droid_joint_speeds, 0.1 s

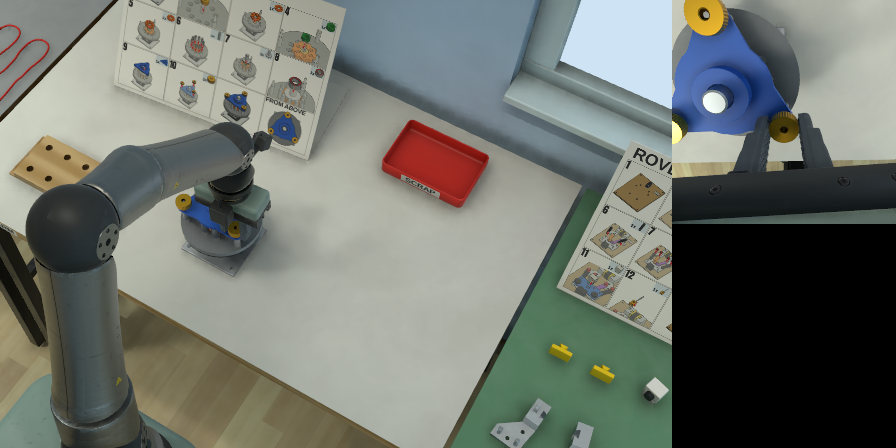R joints -33 14 -28 119 9 49 -4, 450 62 952, 0 0 -100, 8 -100 0, 26. Torso joints 471. Base. Camera -184 -446 2303, 46 24 -86, 51 -86 3

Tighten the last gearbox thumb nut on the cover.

[-0.49, 0.08, -0.56, 0.00, 0.20, 0.02, 1.99, 1.00, 0.002, 0.000, 0.000, 0.00]
